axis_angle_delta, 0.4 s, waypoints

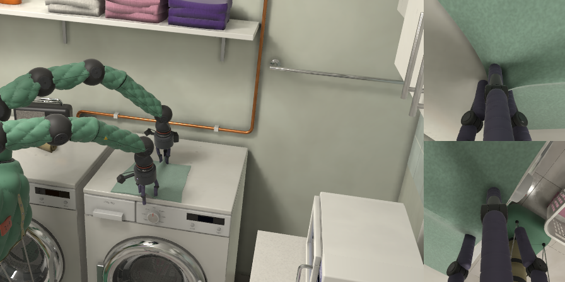R 523 365 862, 0 22 -98, 87 -47 -11, 57. L 517 656 869, 0 20 -98, 2 -98 -20, 17. Camera 998 -1273 1916, -13 89 -43, 98 17 6

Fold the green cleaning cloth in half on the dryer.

right position: 0.0 0.6 0.1; rotation: -0.46 0.01 -0.89 0.7; gripper: 3.6
left position: 0.0 -0.6 -0.4; rotation: -0.03 0.03 -1.00 0.5; gripper: 0.9
